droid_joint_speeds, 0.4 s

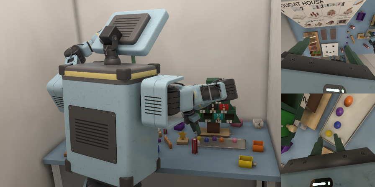R joints 91 25 -109 93 -117 75 -72, 499 -141 62, 30 -17 -94, -51 -86 0, 34. L joints 120 44 -88 82 -76 110 -139, 480 296 416, 0 0 -100, 0 -100 0, 110. Torso joints 519. Base. Camera -937 -794 765, 78 55 -28, 55 -83 -8

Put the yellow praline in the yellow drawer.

[0.00, -0.01, 0.00, 0.00, -0.01, 0.00, 0.02, 0.69, 0.00, 0.00, 0.00, 0.00, 0.00, 0.00, 0.00, 0.00, 0.000, 0.000, 0.000, 0.000]
